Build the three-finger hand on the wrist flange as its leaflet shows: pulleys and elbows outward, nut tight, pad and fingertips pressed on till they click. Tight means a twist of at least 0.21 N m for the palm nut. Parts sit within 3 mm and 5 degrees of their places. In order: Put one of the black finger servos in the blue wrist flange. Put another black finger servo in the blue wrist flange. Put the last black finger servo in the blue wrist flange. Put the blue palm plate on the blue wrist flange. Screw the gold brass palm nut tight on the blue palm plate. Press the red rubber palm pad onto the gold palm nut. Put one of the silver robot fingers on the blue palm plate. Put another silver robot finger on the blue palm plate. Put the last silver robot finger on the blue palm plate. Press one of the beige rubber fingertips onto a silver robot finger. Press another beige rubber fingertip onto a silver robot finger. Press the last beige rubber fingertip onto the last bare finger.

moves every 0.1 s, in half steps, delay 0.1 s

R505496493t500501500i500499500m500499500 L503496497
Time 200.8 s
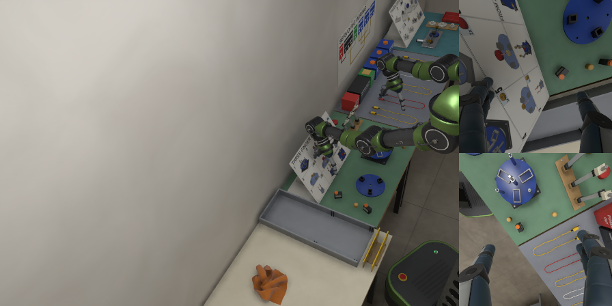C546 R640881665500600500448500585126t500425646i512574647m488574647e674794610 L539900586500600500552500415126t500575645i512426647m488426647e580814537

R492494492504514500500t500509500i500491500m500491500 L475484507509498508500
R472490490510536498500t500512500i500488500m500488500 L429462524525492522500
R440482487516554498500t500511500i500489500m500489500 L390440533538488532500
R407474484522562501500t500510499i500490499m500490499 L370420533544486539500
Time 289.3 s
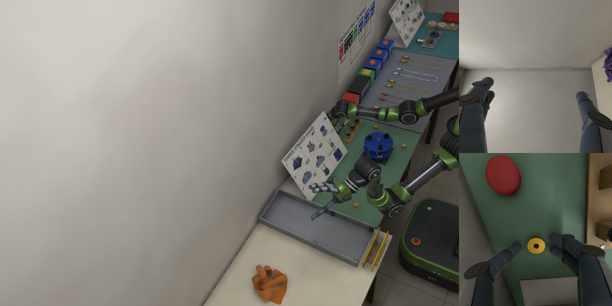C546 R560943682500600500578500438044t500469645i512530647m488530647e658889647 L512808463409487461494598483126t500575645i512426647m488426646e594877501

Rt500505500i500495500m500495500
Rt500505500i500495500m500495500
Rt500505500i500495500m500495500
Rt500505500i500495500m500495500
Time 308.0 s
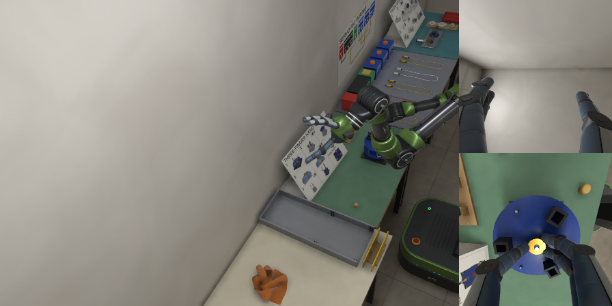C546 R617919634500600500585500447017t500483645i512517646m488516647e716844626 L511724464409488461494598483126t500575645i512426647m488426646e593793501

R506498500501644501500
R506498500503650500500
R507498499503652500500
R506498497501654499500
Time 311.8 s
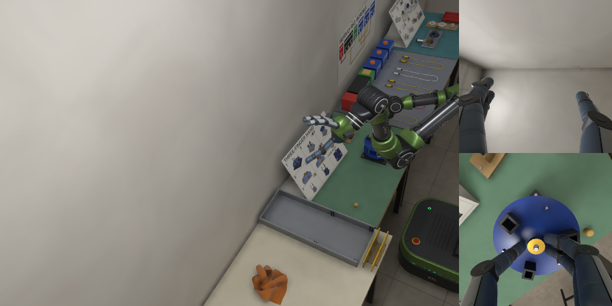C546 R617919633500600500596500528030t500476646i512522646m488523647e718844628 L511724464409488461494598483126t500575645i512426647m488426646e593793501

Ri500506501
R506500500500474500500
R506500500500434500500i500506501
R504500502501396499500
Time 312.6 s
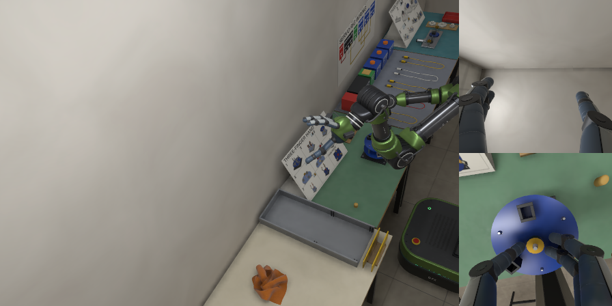C546 R617919633501600502557497582034t500474646i512530647m488522646e710842631 L511724463409488461494598483126t500575645i512426647m488426646e593793501

R501498499497348500500i500496499m500502500
R504498499497348497500i500498500
R506498497497348497500
R507496499499350496500t500499500
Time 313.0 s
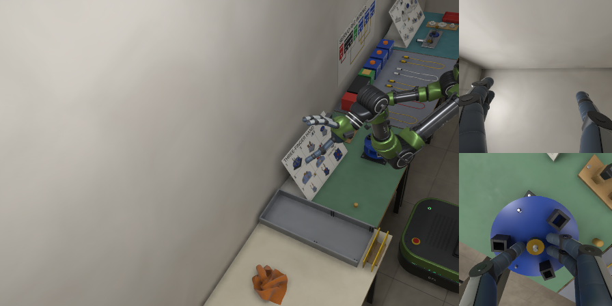C546 R617919633499600502475497597033t500475646i512525646m488525647e695837634 L511724464409488461494598483126t500575645i512426647m488426646e593793501

R503498500500350497500
R501498501502350496500m500499500
R501498501502348496500
R503498500502348496500
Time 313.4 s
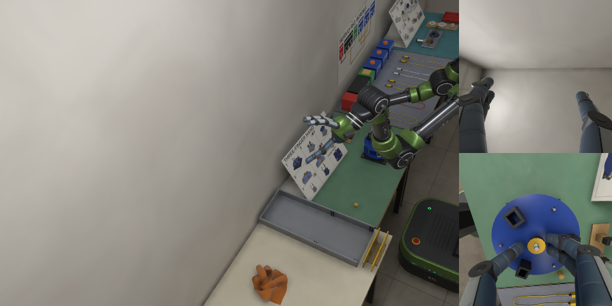C546 R618919634498600501410498544032t500474646i512524646m488524646e684832632 L511724463409488461494598483126t500575645i512426647m488426646e593793501

R503498500502348496500m500502501
R503498500501348499500
R501498501501348499500m500501500
R504498502503350500500
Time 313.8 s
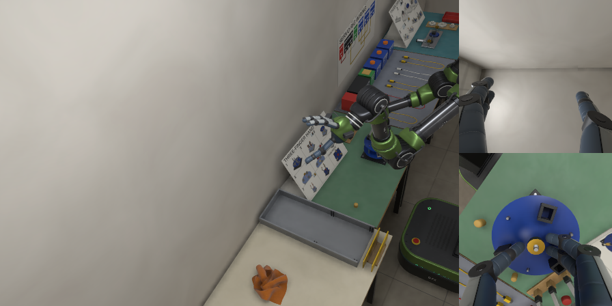C546 R617919633498600500408498461033t500474646i512524646m488524647e683832627 L511724463409488461494598483126t500575645i512426647m488426646e593793501

R503498503503350500500
R504498502503348500500
R503500500503348500500
R503500500504348502500
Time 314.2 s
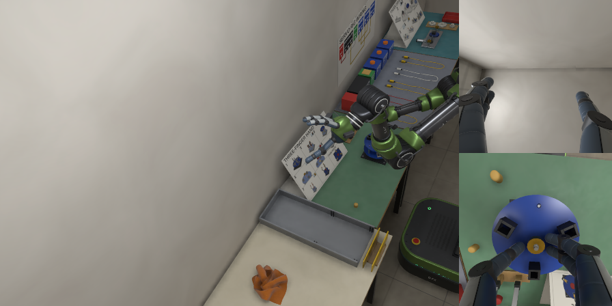C546 R617919634500600498469498405032t500474646i512523646m488524647e695838624 L511724464409487461494598483126t500575645i512426647m488426646e593793501

R500500500503348503500
R503500500503350503500
R503500500501356504500
R500498500501370504500m500502501
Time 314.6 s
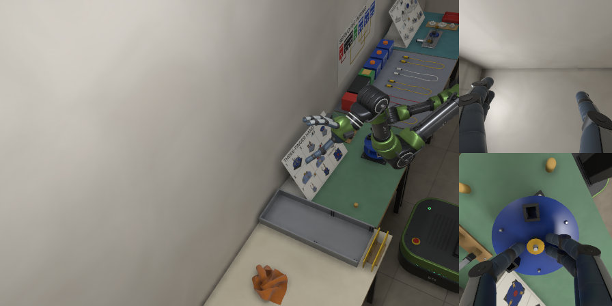C546 R617919633502600499552498415032t500474646i512524646m488523646e710842625 L511724463409487461494598483126t500575645i512426647m488426646e593793501

R497496500500408506500m500501500
R496496501500450506500
hold
hold
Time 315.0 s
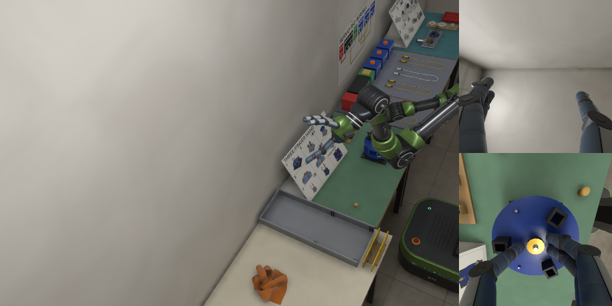C546 R617919633501600500591499458033t500474646i512524646m488525647e717844627 L511724464409487461494598483126t500575645i512426647m488426646e593793501

R503498500
hold
Rt500505500i500495500m500495500
hold
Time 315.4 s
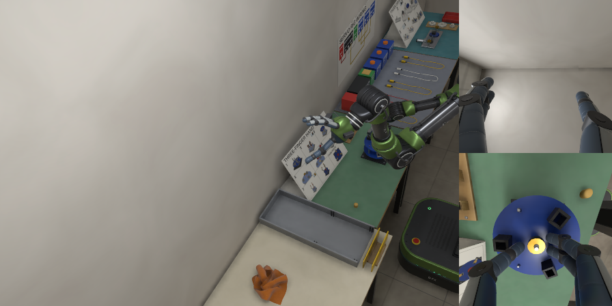C546 R617919633500600500592500460033t500474646i512524646m488525646e718844627 L511724463409488461494598483126t500575645i512426647m488426646e593793501

Rt500505500i500495500
Rt500505500i500495500m500495500
Rt500505500i500495500m500495500
Rt500503500i500495500m500495500
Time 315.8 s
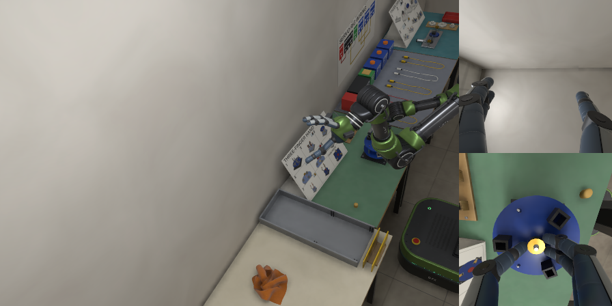C546 R617919634500600500592500460022t500480646i512519647m488520646e718844627 L511724464409487461494598483126t500575645i512426647m488426646e593793501

Rt500503499i500499499m500499499
Rt500507497i500495498m500496498
Rt500512495i500492497m500492497
Rt500513495i500490497m500491497
R503500500500522500500t500513495m500491497
R506500500500562500500
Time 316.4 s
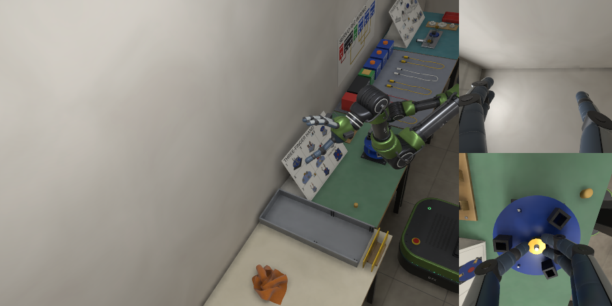C546 R617919634500600500591500460017t500482645i512517646m488517646e718844627 L511724464409488461494598483126t500575645i512426647m488426646e593793501

R506500500500600500500
R504500502500628500500
R504500502501642501500
R504498502501650501500
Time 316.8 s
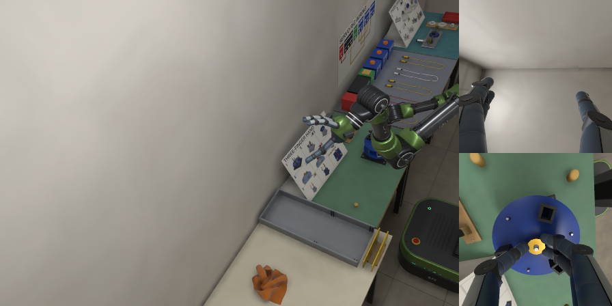C546 R617919634500600499565499424017t500482645i512516646m488516646e713843626 L511724464409487461494598483126t500575645i512426647m488426646e593793501

R506498500501652501500
R506498500501652499500
R506500500501652499500
R504498499500652497500
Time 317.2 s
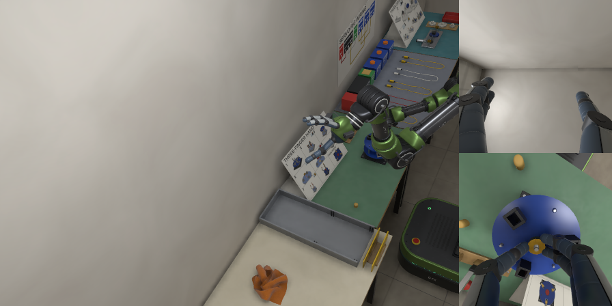C546 R617919634498600499486499401017t500482645i512516646m488516646e699839624 L511724464409488461494598483126t500575645i512426647m488426646e593793501

R504498499500652497500
R504498499499652499500
R503498500499652499500
R503498500499652499500
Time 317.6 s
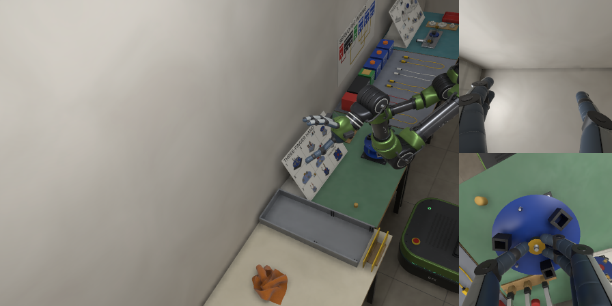C546 R618919634498600500416499446016t500482645i512516646m488516646e685833626 L511724464409488461494598483126t500575645i512426647m488426646e593793501

R503498500499652499500
R503498500497652500500
R503498500497652500500
R503498500496652501500
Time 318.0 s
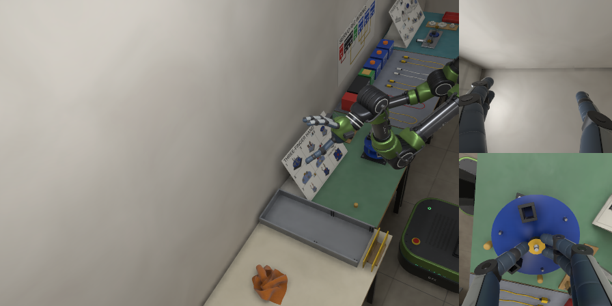C546 R618919633499600502404498528016t500482645i512516646m488516646e682831631 L511724463409488461494598483126t500575645i512426647m488426646e593793501

R501498501496654501500
R501498501496654501500
R501498501497654503500
R501498501497654503500
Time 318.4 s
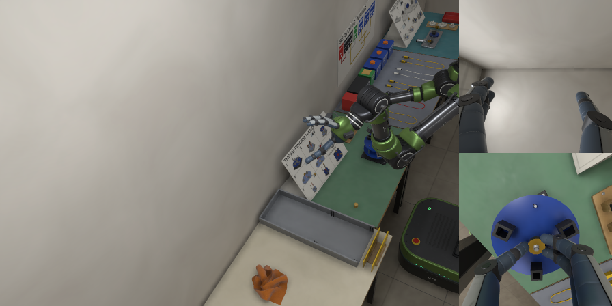C546 R617919633500600502458498591016t500482645i512516646m488516646e692836634 L511724463409487461494598483126t500575645i512426647m488426646e593793501

R501498501497654503500
R501498501497652503500
R503498503498650504500
R503498503498646504500
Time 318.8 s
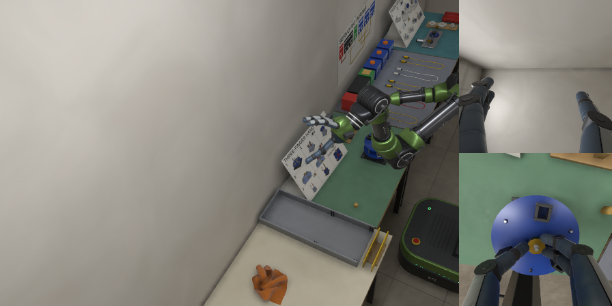C546 R617919633501600502542498591016t500482645i512516646m488516646e706841632 L511724463409487461494598483126t500575645i512426647m488426646e593793501

R503498503498636504500
R501498501500598506500
R501498501500554506500
hold
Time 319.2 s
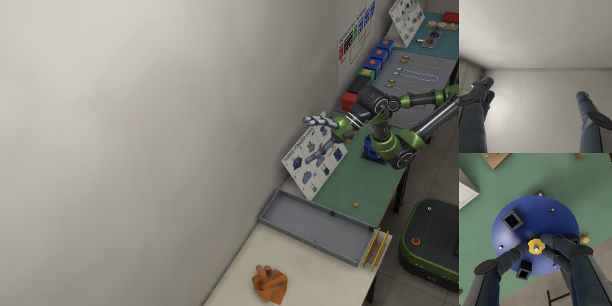C546 R617919633502600500593498537016t500482645i512516646m488516646e717844629 L511724463409488461494598483126t500575645i512426647m488426646e593793501

hold
hold
hold
Rt500507498i500495498m500496499
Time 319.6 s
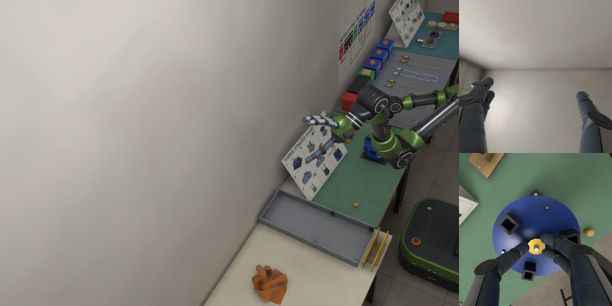C546 R617919633500600500596500528016t500482645i512516646m488516646e718844628 L511724464409488461494598483126t500575645i512426647m488426646e593793501

Rt500501500i500499500m500499500
Rt500498500i500501500m500501500
Rt500497500i500502500m500502500
Rt500497500i500504500m500504500
Rt500495500i500507500m500506500
Ri500507500m500506500
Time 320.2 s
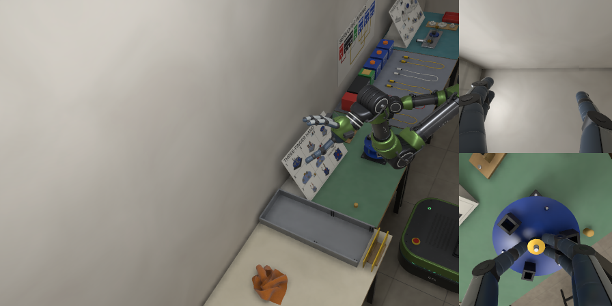C546 R617919633500600500596500528023t500479645i512519647m488520646e718844628 L511724464409487461494598483126t500575645i512426647m488426646e593793501

Ri500507500m500504500
Ri500506500
R506500500
R506500500500482500500i500505500
R508502500500444500500i500505501
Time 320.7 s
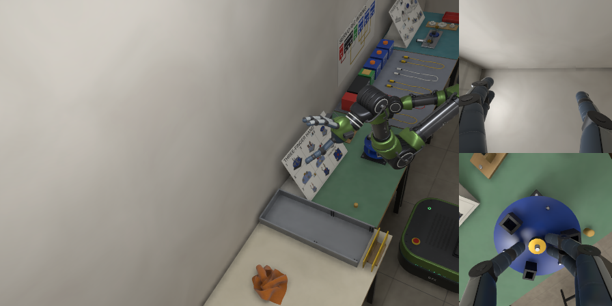C546 R617919633500600500596500528032t500475645i512524646m488525646e718844628 L511724463409488461494598483126t500575645i512426647m488426646e593793501

R506502500500404500500
R504502502500374500500
R503502500500358500500i500502501
R503500500497350500500i500498500m500503501
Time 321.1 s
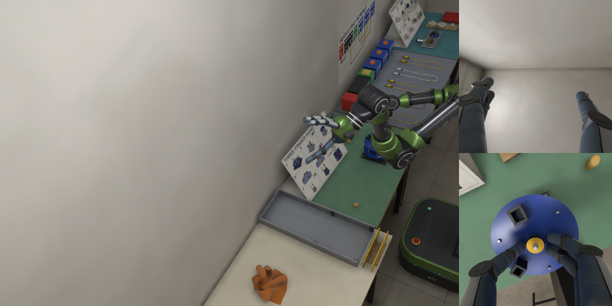C546 R617919633501600502576498565033t500475645i512528647m488522646e713843630 L512724463409487461494598483126t500575645i512426647m488426646e593793501

R503500500497348500500i500497500
R503498500496348498500m500503501
R503498500497348497500t500499500m500501500
R504498499497348497500i500499500
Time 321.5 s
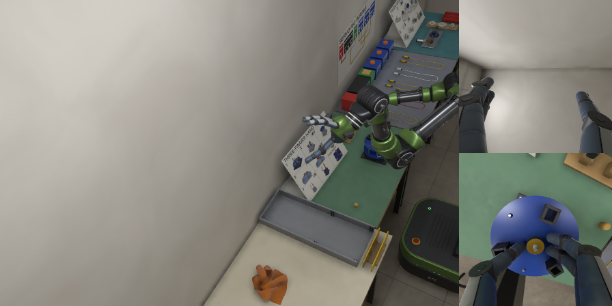C546 R617919634499600503501497600033t500475645i512526647m488525647e700839633 L511724464409488461494598483126t500575645i512426647m488426646e593793501

R504498499500350497500
R501498499499348499500t500498501
R503500500500348497500t500499501
R503500500502348496500m500499500
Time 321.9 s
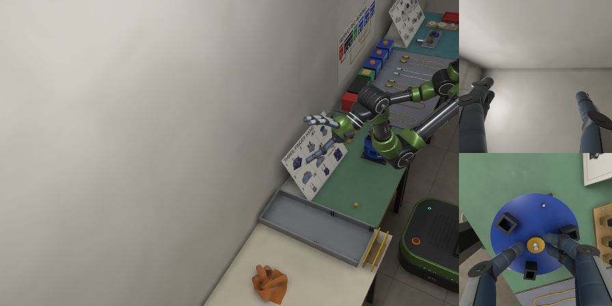C546 R618919634498600502425497566032t500474645i512523646m488525646e686833633 L512724463409487461494598483126t500575645i512426647m488426646e593793501

R501500499502350496500
R503500500502350496500t500501500m500502501
R501500501503348497500m500503501
R503500503504348499500
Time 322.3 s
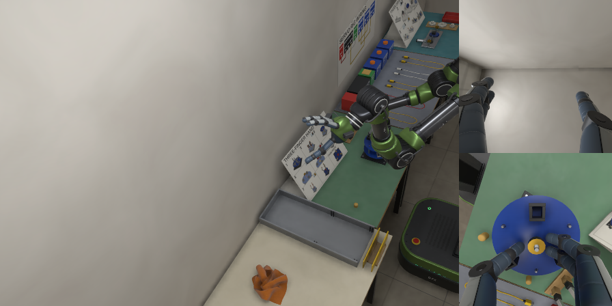C546 R618919633498600500401498486032t500474646i512524647m488523646e682831628 L511724463409488461494598483126t500575645i512426647m488426646e593793501

R503498503503348500500
R503498503503348500500
R503498503503348500500t500499500
R504502502503348500500i500501500
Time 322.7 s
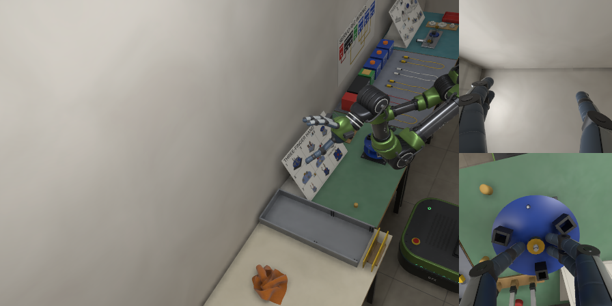C546 R617919634499600499446498416032t500475646i512524647m488525647e691836624 L511724463409487461494598483126t500575645i512426647m488426646e593793501

R503502500504348502500
R503502500503348503500
R501500499503348503500m500501500
R501500499501354504500
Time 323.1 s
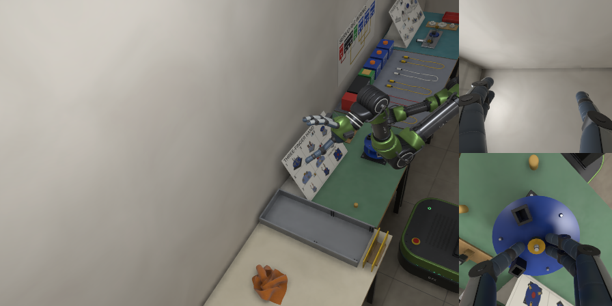C546 R617919634501600499528498404032t500474646i512524647m488522646e706841625 L511724464409487461494598483126t500575645i512426647m488426646e593793501

R500500500501364504500m500503501
R499498501501400507500m500501500
R499498501501442507500
R499498501
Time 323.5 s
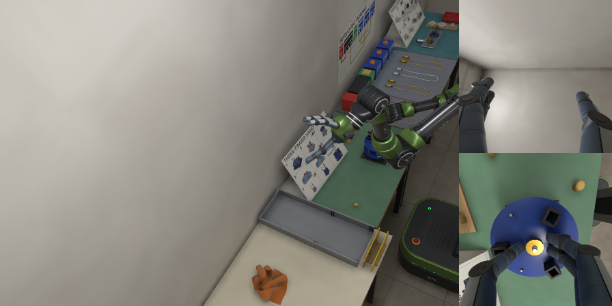C546 R618919634502600500587498450033t500474646i512524647m488525647e716844626 L511724463409487461494598483126t500575645i512426647m488426646e593793501

hold
hold
hold
Rt500505500i500495500m500495500
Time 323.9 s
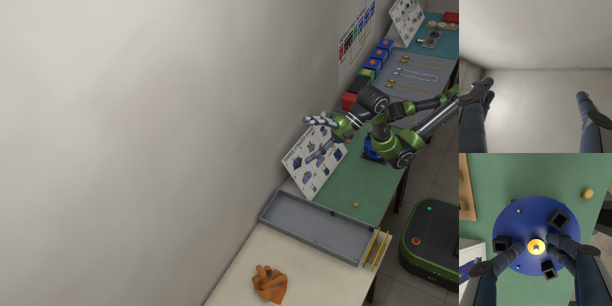C546 R617919634500600500592501460033t500474646i512524647m488524646e718844627 L511724463409488461494598483126t500575645i512426647m488426646e593793501

hold
Rt500505500i500495500
Rt500505500i500495500m500495500
Rt500505500i500495500m500495500
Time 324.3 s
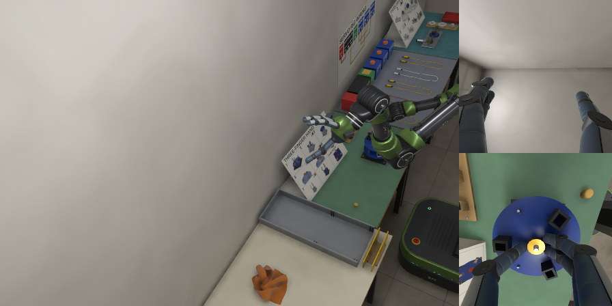C546 R617919634499600500592501460023t500479646i512520647m488520646e718844627 L511724464409487461494598483126t500575645i512426647m488426646e593793501

Rt500503500i500495500m500495500
R503498500500516500500t500500499i500498500m500501500
R503500500499554499500t500506498i500497499m500496499
R503500500499592499500t500511496i500494497m500492497
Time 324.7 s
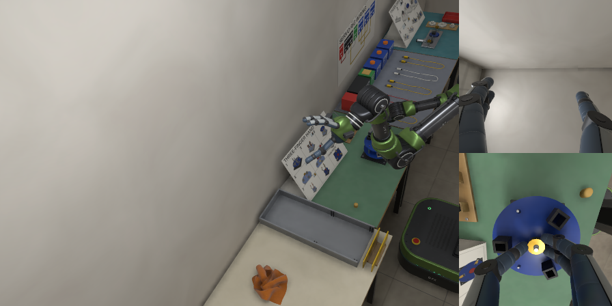C546 R617919634500600500590500456020t500480646i512517647m488519647e718844627 L511724463409487461494598483126t500575645i512426647m488426646e593793501

R503498500500624500500t500513495i500492497m500491497
R504498502500640500500t500514495i500492497m500492497
R504498502501648501500t500514495i500492497m500492497
R504496502501652501500i500491497
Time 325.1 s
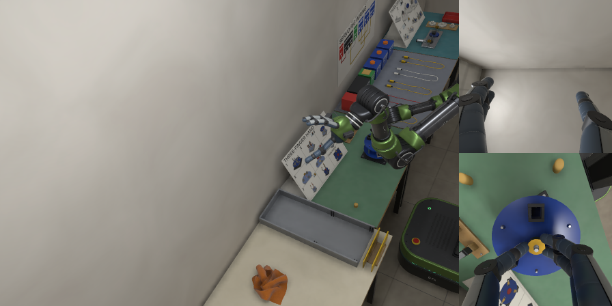C546 R617919634500600498542499409017t500482645i512516646m488517646e711843625 L511724464409488461494598483126t500575645i512426647m488426646e593793501

R503496500501652499500
R503496500501652499500
R503496500500652497500
R503496500500652497500
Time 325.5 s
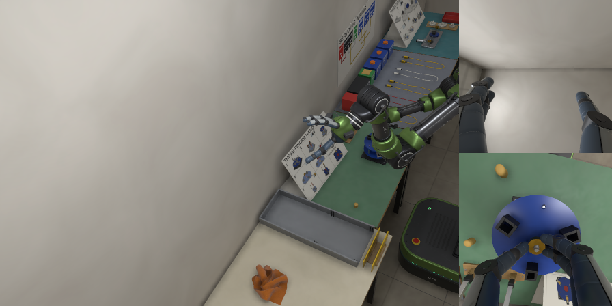C546 R617919634498600499459499409017t500482645i512516646m488517646e696838624 L511724464409487461494598483126t500575645i512426647m488426646e593793501

R503496500499652499500
R503496500499652499500
R503498500499652499500
R503498500497652500500
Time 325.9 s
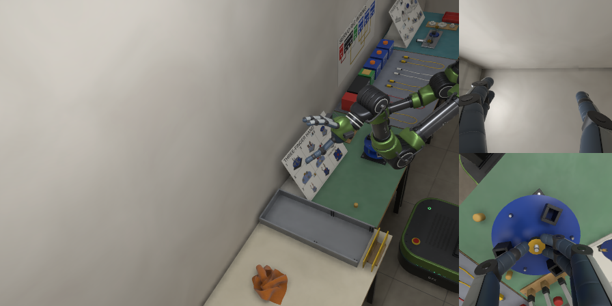C546 R618919633498600501404498472017t500482645i512516646m488517646e684832627 L511724463409488461494598483126t500575645i512426647m488426646e593793501

R503496500497652500500
R501496501497652500500
R501498501497652500500
R501498501496652501500
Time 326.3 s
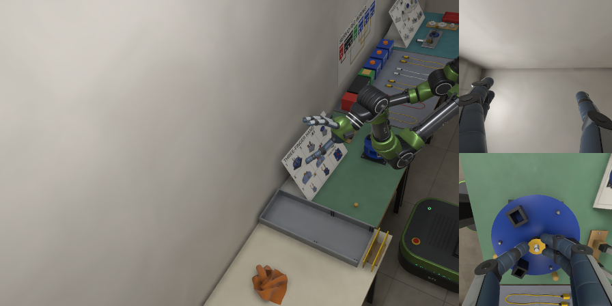C546 R617919633499600502416498554017t500482645i512516646m488516646e683831632 L511724463409488461494598483126t500575645i512426647m488426646e593793501

R501498501497652503500
R501498501497654503500
R501498501497654503500
R503498503497654503500
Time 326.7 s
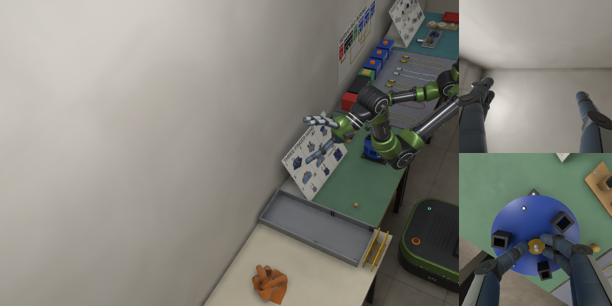C546 R617919633501600502485498599016t500482645i512516646m488516646e694837634 L511724463409487461494598483126t500575645i512426647m488426646e593793501

R503498503497652503500
R503498503498652504500
R503498503498646504500
R504498502500640506500
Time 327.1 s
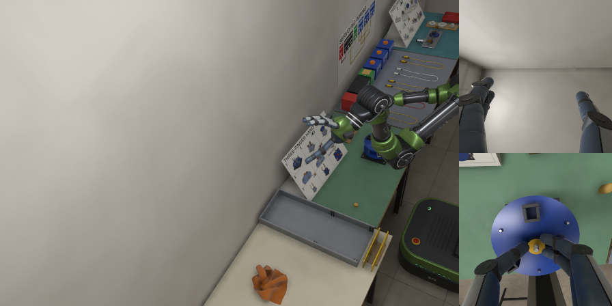C546 R617919633502600501565498576016t500482645i512516646m488516646e709842631 L511724463409488461494598483126t500575645i512426647m488426646e593793501

R504496502500606506500
R503496500500562506500
hold
hold
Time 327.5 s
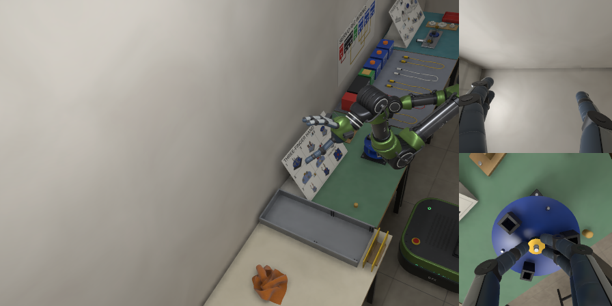C546 R617919633501600500595499530016t500482645i512516646m488516646e717844629 L511724464409488461494598483126t500575645i512426647m488426646e593793501

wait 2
Rt500508497i500494498m500495498
Rt500502500i500499500m500499500
Rt500499500i500501500m500501500
Rt500498500i500502500m500502500
Rt500497500i500503500m500503500
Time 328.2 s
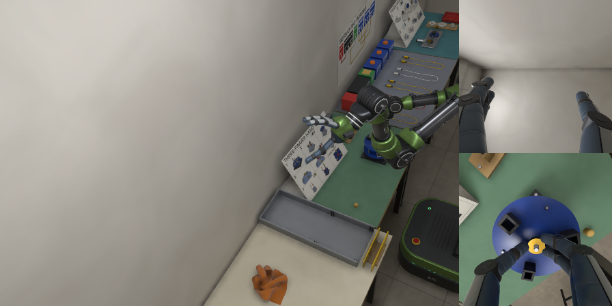C546 R617919633500600500596500528020t500480646i512517647m488518647e718844628 L511724464409487461494598483126t500575645i512426647m488426646e593793501

Rt500495500i500506500m500505500
Rt500494500i500507500m500506500
Rt500496500i500508500m500504500
Rt500499500
R504500502i500506500m500501500
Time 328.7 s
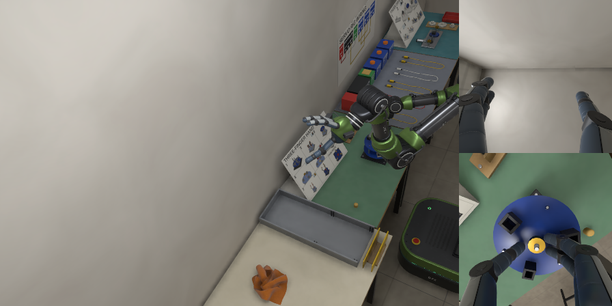C546 R617919633500600500596500528031t500474646i512522647m488523646e718844628 L511724463409488461494598483126t500575645i512426647m488426646e593793501

R505500503500488500500
R507502502500452500500i500505500
R506502500500412500500
R506502500500380500500
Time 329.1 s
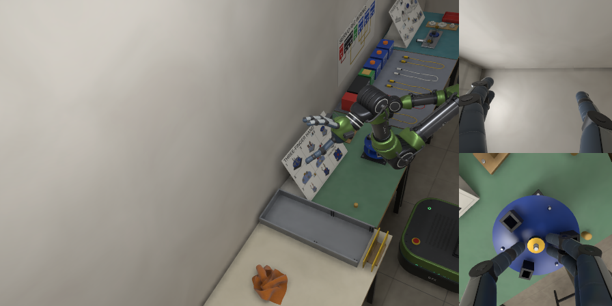C546 R617919633501600501591499541032t500475646i512525646m488524647e717844629 L511724463409487461494598483126t500575645i512426647m488426646e593793501

R503502500500364500500
R501502501499356501500i500498501
R501500501497354500500i500497500m500504501
R503500500497352500500m500504501
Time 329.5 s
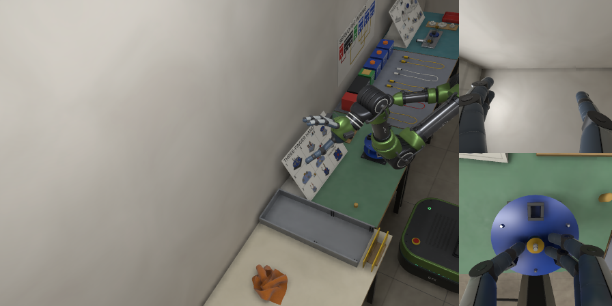C546 R617919633500600503538497592033t500475646i512527647m488523646e708842631 L511724464409488461494598483126t500575645i512426647m488426646e593793501

R504498499496354498500t500499500i500498500m500501501
R506498497497354497500
R506498497500356497500m500499500
R504498499500354497500
